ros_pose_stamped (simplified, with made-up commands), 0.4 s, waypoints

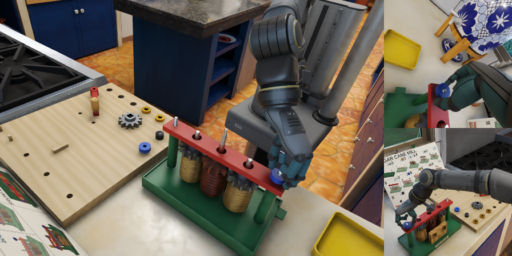R 501 204 163, 0 0 -100, 50 86 0, 19, tips 13 18 105, 13 61 106, 6 37 62. Base. Camera 846 267 471, -63 -48 -61, -67 74 11
pose: {position: {x: 0.5010, y: 0.2038, z: 0.1629}, orientation: {x: 0.261, y: 0.965, z: -0.002, w: 0.001}}
gripper: {position: 0.0186}
thumb: {thumb_x: 0.0127, thumb_y: 0.0178, thumb_z: 0.1046}
index: {index_x: 0.0126, index_y: 0.0614, index_z: 0.1056}
middle: {middle_x: 0.0056, middle_y: 0.0366, middle_z: 0.0621}
base: {forward: 0.0000, left: 0.0000, turn_left: 0.000}

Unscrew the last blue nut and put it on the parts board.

pose: {position: {x: 0.5004, y: 0.2044, z: 0.1636}, orientation: {x: 0.513, y: 0.859, z: -0.004, w: 0.002}}
gripper: {position: 0.0187}
thumb: {thumb_x: 0.0128, thumb_y: 0.0183, thumb_z: 0.1046}
index: {index_x: 0.0126, index_y: 0.0606, index_z: 0.1056}
middle: {middle_x: 0.0056, middle_y: 0.0366, middle_z: 0.0622}
base: {forward: 0.0002, left: 0.0000, turn_left: 0.000}
